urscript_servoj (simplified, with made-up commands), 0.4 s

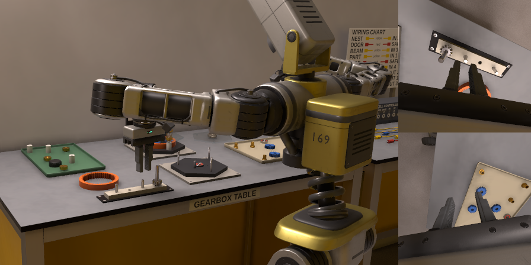R joints 97 85 -80 125 -80 104 -65, 318 -351 1022, 0 0 -100, 97 26 0, 40. L joints 98 47 -103 109 93 -82 56, 423 188 929, 0 0 -100, 9 100 0, 18. Torso joints 397. Base. Camera -666 1165 1409, 65 -72 -25, -73 -68 4
right: servoj([1.6846, 1.4896, -1.3891, 2.1752, -1.3922, 1.8089, -1.1272])
right: rq_move(163)
left: servoj([1.7086, 0.8206, -1.7897, 1.8941, 1.6208, -1.4291, 0.9740])
left: rq_move(214)
set_torso([0.397])
set_base([0.000, 0.000, 0.0000])

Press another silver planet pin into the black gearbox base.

right: servoj([1.6861, 1.4887, -1.3879, 2.1743, -1.3908, 1.8114, -1.1270])
left: servoj([1.6786, 0.8212, -1.8091, 1.8900, 1.5868, -1.3978, 0.9739])
set_base([0.000, 0.000, -0.0001])
